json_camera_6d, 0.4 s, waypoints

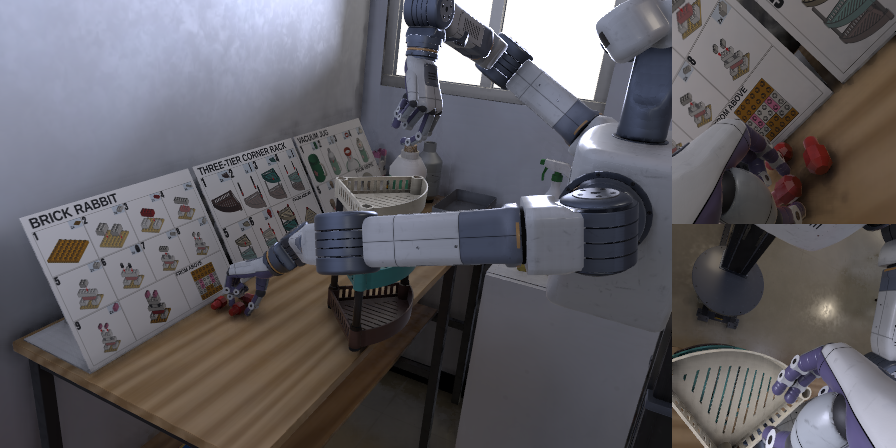R 129 -179 1114, -47 64 61, 42 77 -49, 30, tips 15 24 124, 24 69 125, 6 70 125, -10 40 66, -22 39 60. L -210 177 1274, -31 92 25, 85 38 -36, 16, tips 14 -24 125, 15 -68 126, 6 -43 75, -10 -40 66, -22 -39 59. Camera 659, 6 -93 -36
{"right": {"position": [0.129, -0.179, 1.114], "rotation": [0.778, -0.023, 0.628, 0.416, 0.768, -0.487], "gripper": 0.030, "thumb": [0.015, 0.024, 0.124], "index": [0.024, 0.069, 0.125], "middle": [0.006, 0.070, 0.125], "ring": [-0.010, 0.040, 0.066], "little": [-0.022, 0.039, 0.060]}, "left": {"position": [-0.210, 0.177, 1.274], "rotation": [0.426, -0.101, 0.899, 0.850, 0.385, -0.360], "gripper": 0.016, "thumb": [0.014, -0.024, 0.125], "index": [0.015, -0.068, 0.126], "middle": [0.006, -0.043, 0.075], "ring": [-0.010, -0.040, 0.066], "little": [-0.022, -0.039, 0.059]}}

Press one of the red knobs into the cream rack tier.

{"right": {"position": [0.128, -0.179, 1.114], "rotation": [0.781, -0.018, 0.625, 0.410, 0.768, -0.491], "gripper": 0.030, "thumb": [0.015, 0.024, 0.124], "index": [0.024, 0.069, 0.125], "middle": [0.006, 0.070, 0.125], "ring": [-0.010, 0.040, 0.066], "little": [-0.021, 0.039, 0.060]}, "left": {"position": [-0.211, 0.180, 1.274], "rotation": [0.417, -0.101, 0.903, 0.854, 0.383, -0.352], "gripper": 0.000, "thumb": [0.015, -0.029, 0.124], "index": [0.015, -0.062, 0.125], "middle": [0.006, -0.043, 0.075], "ring": [-0.010, -0.040, 0.067], "little": [-0.021, -0.039, 0.059]}}
